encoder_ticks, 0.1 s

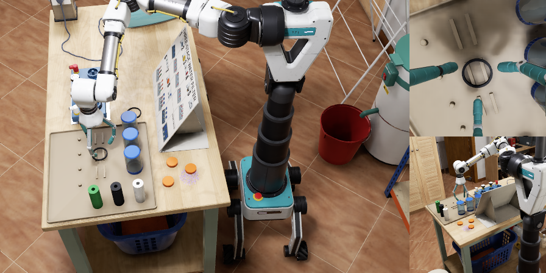R joints 81 120 -106 111 85 -66 -57, 162 -702 920, 0 0 -100, 65 76 0, 70, tips 0 -42 199, 36 21 199, -36 21 199. Torso joints 455. Base. Camera 1321 -378 2414, -62 4 -78, 5 100 1
2969,3413,843,3316,3015,1297,1396,70,0,-42,199,36,21,199,-36,21,199,455,0,0,2048

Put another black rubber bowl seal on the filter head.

2968,3412,839,3315,3014,1301,1394,70,0,-41,199,36,21,199,-36,21,199,455,0,0,2048
